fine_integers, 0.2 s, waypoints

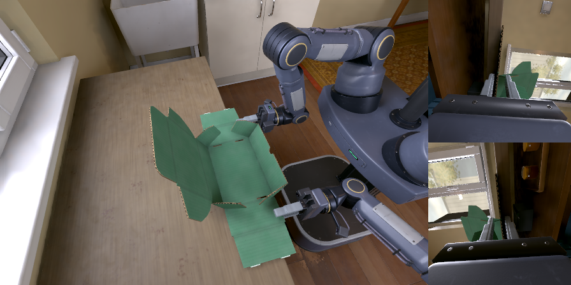R 490 -158 5, 100 0 0, 0 2 -100, 24. L 489 179 7, 100 2 0, 0 1 100, 24. Base. Camera 673 332 612, -10 -58 -81, -97 24 -5
48969,-15750,530,-11951,12199,-11915,2394,48878,17913,686,11915,12241,12126,2397,0,0,0

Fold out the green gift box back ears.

48373,-15696,591,-12154,12399,-11791,2894,48280,17868,625,12112,12447,11993,2897,7,3,-1
